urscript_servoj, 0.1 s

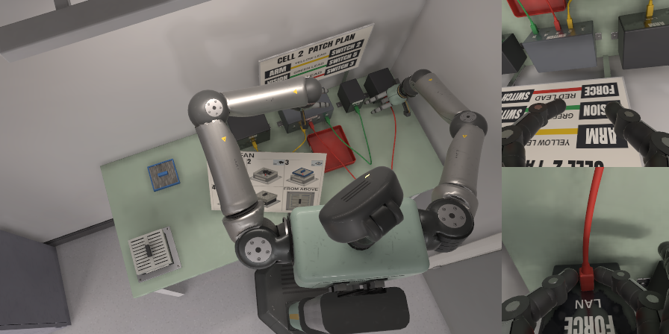R joints 76 35 -111 50 -44 8 5, 699 -360 49, 26 9 -96, -29 96 0, 15, tips 0 -17 144, 23 78 145, 0 16 146, -23 93 137. L joints 119 20 -113 109 -67 -2 90, 574 63 346, 40 -1 -92, -2 100 -2, 39, tips 0 30 145, 23 -102 129, 0 -28 147, -23 -103 129. Torso joints 869. Base. Camera -96 232 1620, 33 0 -94, -8 -100 -3
servoj([1.3341, 0.6054, -1.9405, 0.8745, -0.7650, 0.1393, 0.0923]) # right
rq_move(225) # right
set_thumb([0.000, -0.017, 0.144]) # right
set_index([0.023, 0.078, 0.145]) # right
set_middle([0.000, 0.016, 0.146]) # right
set_ring([-0.023, 0.093, 0.137]) # right
servoj([2.0794, 0.3421, -1.9802, 1.9056, -1.1762, -0.0384, 1.5646]) # left
rq_move(175) # left
set_thumb([0.000, 0.030, 0.145]) # left
set_index([0.023, -0.102, 0.129]) # left
set_middle([0.000, -0.028, 0.147]) # left
set_ring([-0.023, -0.103, 0.129]) # left
set_torso([0.869])
set_base([0.000, 0.000, 0.0000])

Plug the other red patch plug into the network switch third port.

servoj([1.3704, 0.6811, -1.9193, 1.0048, -0.7968, 0.0843, 0.1226]) # right
rq_move(223) # right
set_thumb([0.000, -0.018, 0.145]) # right
set_middle([0.000, 0.017, 0.146]) # right
set_ring([-0.023, 0.091, 0.139]) # right
servoj([2.0805, 0.3422, -1.9794, 1.9087, -1.1773, -0.0390, 1.5674]) # left
set_index([0.023, -0.103, 0.129]) # left
set_base([0.000, 0.000, 0.0003])
